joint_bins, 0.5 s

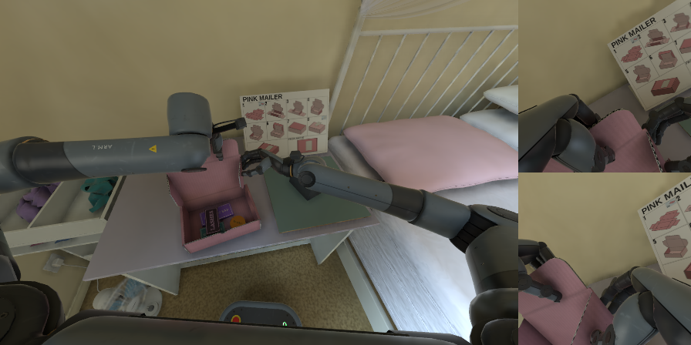R joints 47 54 -62 114 93 -11 51, 520 77 945, -33 89 -31, 94 34 1, 33, tips 17 25 122, 26 73 124, 6 74 124, -15 75 121. L joints 66 76 -62 139 53 -87 101, 516 145 1007, 4 -10 -99, -94 -34 -1, 0, tips 16 -38 123, 24 -51 124, 6 -51 124, -13 -50 121. Torso joints 609. Base. Head 3 48. Camera 129 4 1362, 67 3 -74, 5 -100 0

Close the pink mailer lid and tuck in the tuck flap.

129 125 122 128 103 132 151 64 128 125 130 128 127 128 128 126 128 129 123 128 128 128 128 128 128 128 128 0 128 128 128 128 128 128 128 128 128 128 128 128 128 128 128 128 128 128
